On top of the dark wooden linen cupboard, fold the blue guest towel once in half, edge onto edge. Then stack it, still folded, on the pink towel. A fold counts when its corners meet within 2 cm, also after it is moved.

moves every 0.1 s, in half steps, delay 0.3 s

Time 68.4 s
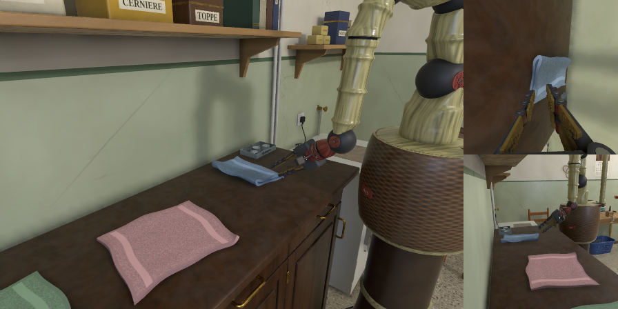C521 R546609489450563559449423539026e600463454

R482468547480482471497
R481472549479478475495
R481476552479476481500
R482480555480474484500
R482486555479472488500
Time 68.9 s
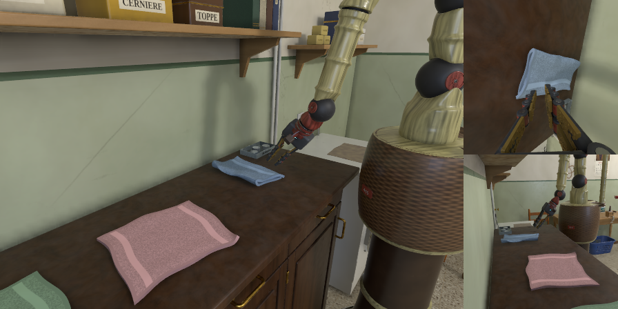C521 R541602500460582541427445541017e606447470

R480488556479470491496
R482494555481468495500
R482498555481468498497
R486502553482466503500
R484502551484466507500
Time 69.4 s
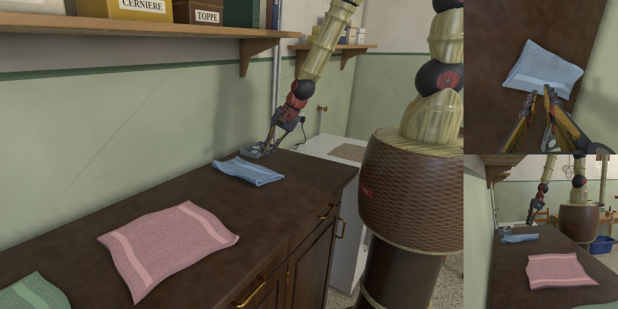C521 R535599513462591515413460529013e610445485

R484504549484466510500
R481506546486466512500
R481510546487466513500
R482510545487468516497
R485510541489468517500
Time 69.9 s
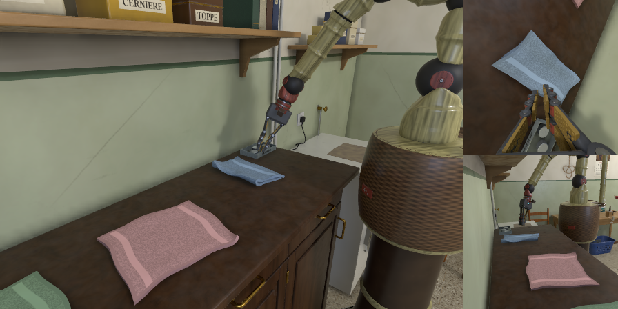C521 R530601526457590489410458509011e617460496

R486510540491470521500
R487510536493470525500
R487510536494472526500
R485510534497472526500
R485512534497472526494
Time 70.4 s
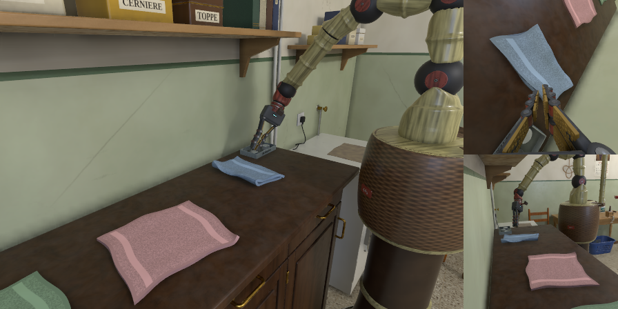C521 R525605538449579465420442487006e613474510

R484512533497472529500
R484512533497474529500
R486512530500474528500
R487510528502476530500
R490510522500478528500
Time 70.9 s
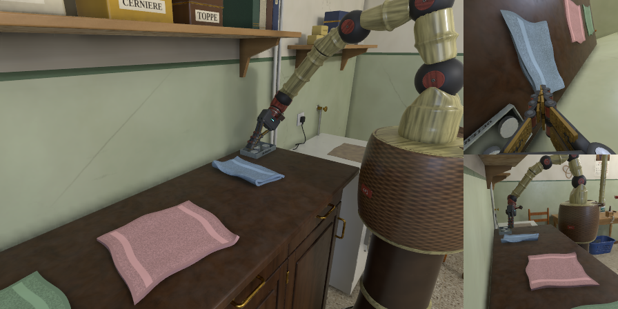C521 R520608546443566451438426473000e610490523

R491508521500482526500
R493506515502486520500
R495502509502492514500
R500498503502496507500
hold
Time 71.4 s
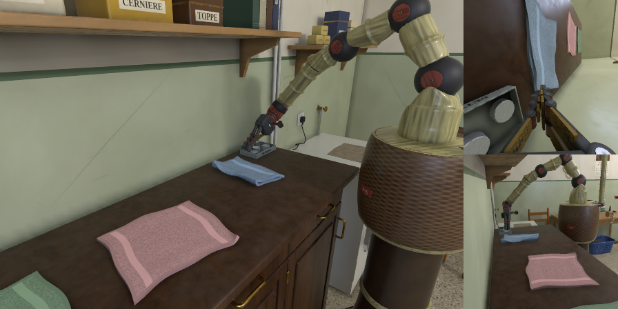C521 R517612553440553440463415463000e607504532

hold
hold
R501496498
hold
hold
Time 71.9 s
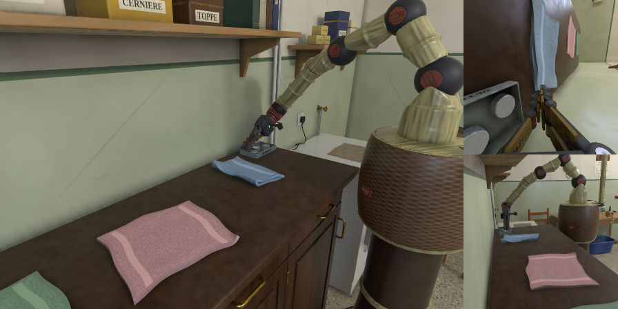C521 R517612553440552439465414462000e607506533

R501496493
hold
hold
hold
R494494498505500497500
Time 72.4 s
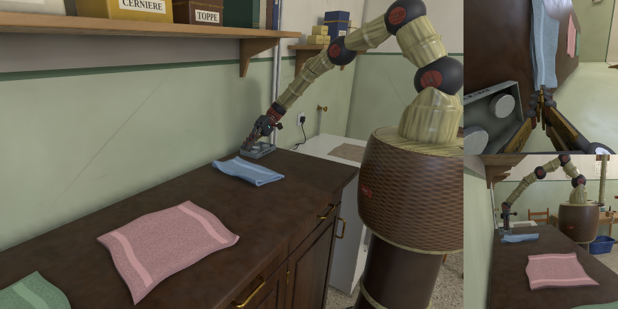C521 R516612553440552439465414462000e607506533

R484496495510500490500
R472496490518500484500
R466502485521500481500
R467508484524500480500
R474520481521500484500
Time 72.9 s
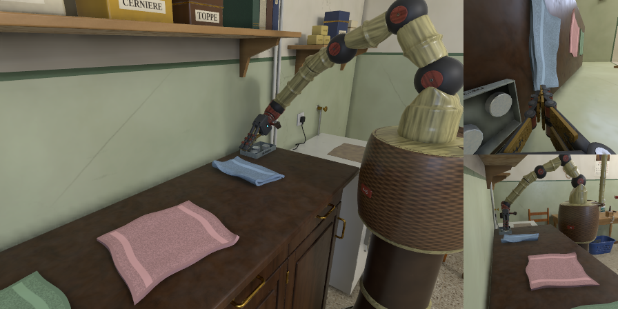C521 R512612552444561444459421455000e605503530

R487526484513500490500
R496524492507500495500
R503514497
hold
hold
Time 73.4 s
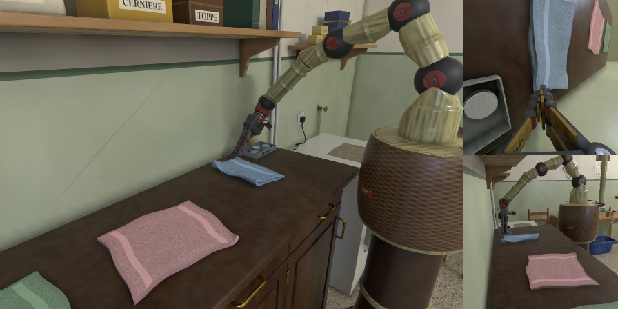C521 R507618549451573452451432446000e600500525

hold
hold
hold
hold
hold
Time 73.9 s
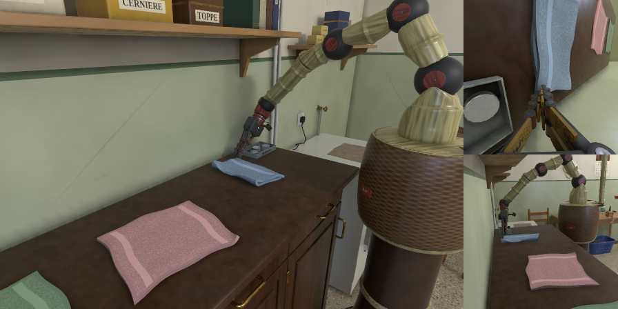C521 R507618549451573452451432446000e599500525

R503500497
R503504497
R503504497
hold
R503482500
R506466499503500497510
R508446493509500492509
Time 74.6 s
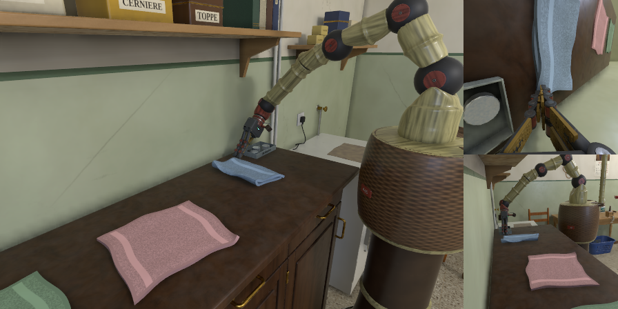C521 R507620549451573452451432446000e599501525

R509438482517502488516e509444461
R507440462524504486500
R507450447528504484522
R505460437529504483500
R501468434531504481521
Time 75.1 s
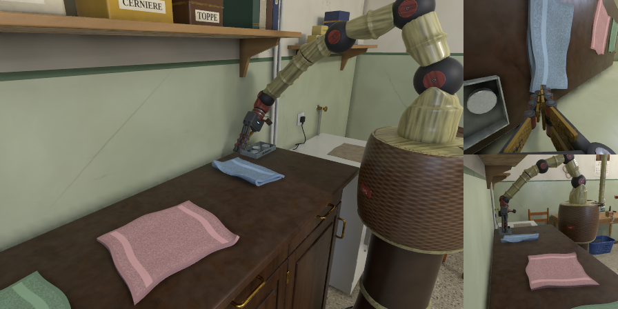C521 R508610547455579459447439441006e602489517

R498478429529504480500
R495482424529502480514
R492488421531502481500
R489492422531502481506
R486498422529502483500
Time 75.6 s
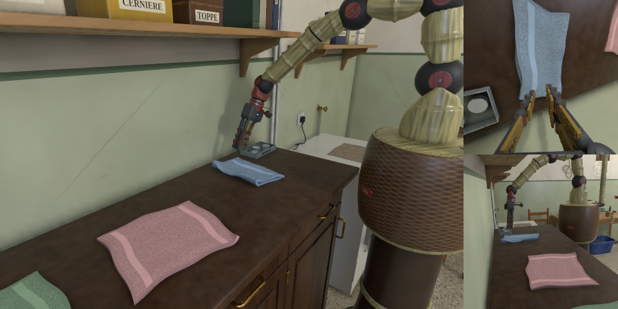C521 R508602531467593483437465431031e603472499

R485502426529500483506
R486504432527500483500
R486506440525500484500
R490506456519502489500
R493502471512500494500
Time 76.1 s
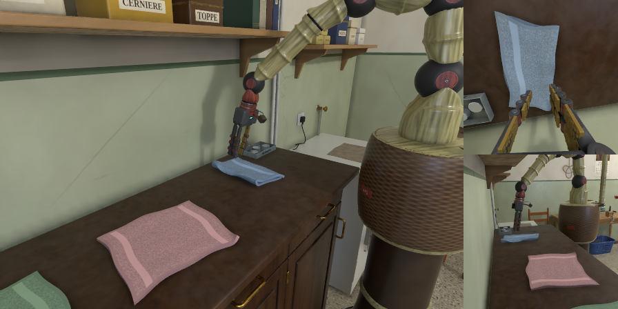C521 R505602512482598509433494426044e595468483

R500498487505500497500
hold
hold
hold
hold
